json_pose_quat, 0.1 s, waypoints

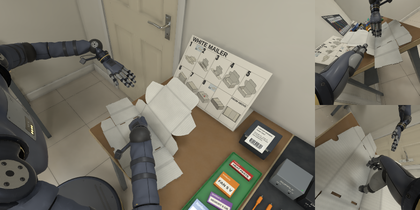R 462 -44 836, 43 4 -90, -2 100 3, 71, tips 15 4 125, 21 89 126, 4 90 125, -12 90 122, -27 91 108. L 501 269 871, 9 -26 -96, -29 92 -28, 28, tips 56 -104 74, 27 -144 96, 4 -150 106, -17 -145 98, -40 -123 85. Base. Camera 244 -478 1569, 37 55 -75, 83 -55 1
{"right": {"position": [0.462, -0.044, 0.836], "rotation": [0.220, -0.004, 0.975, 0.018], "gripper": 0.071, "thumb": [0.015, 0.004, 0.125], "index": [0.021, 0.089, 0.126], "middle": [0.004, 0.090, 0.125], "ring": [-0.012, 0.090, 0.122], "little": [-0.027, 0.091, 0.108]}, "left": {"position": [0.501, 0.269, 0.871], "rotation": [0.023, -0.152, 0.979, -0.137], "gripper": 0.028, "thumb": [0.056, -0.104, 0.074], "index": [0.027, -0.144, 0.096], "middle": [0.004, -0.150, 0.106], "ring": [-0.017, -0.145, 0.098], "little": [-0.040, -0.123, 0.085]}, "base": [0.000, 0.000, 0.000]}

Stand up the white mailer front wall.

{"right": {"position": [0.467, -0.044, 0.825], "rotation": [0.207, -0.004, 0.978, 0.018], "little": [-0.027, 0.092, 0.108]}, "left": {"position": [0.502, 0.269, 0.870], "rotation": [0.023, -0.148, 0.979, -0.140], "thumb": [0.055, -0.104, 0.074], "index": [0.027, -0.143, 0.097], "middle": [0.004, -0.153, 0.102], "ring": [-0.017, -0.145, 0.097]}, "base": [0.000, 0.000, 0.001]}
